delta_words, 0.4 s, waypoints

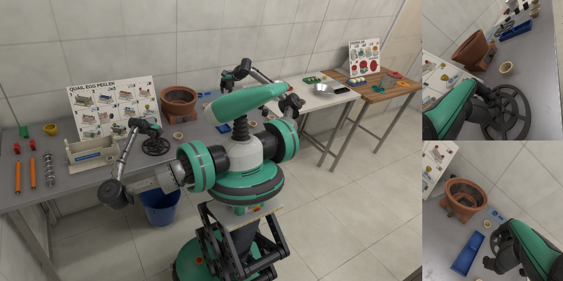R 137 689 1247, 0 100 0, -50 0 87, 26, tips 15 19 124, 15 75 125, 7 43 74, -10 40 66, -22 39 60. L -211 882 1044, 3 100 8, -30 8 -95, 3, tips 15 -37 125, 24 -55 126, 6 -54 125, -10 -41 64, -21 -39 58. Base. Camera 920, 5 63 77, 100 -9 0

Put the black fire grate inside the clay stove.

R away 1 close 1t500500500i500500500m500500500r500500500l500500500 L up 29 away 2 close 3t501487496i498509497m500504498r500500495l501499497 B500500500
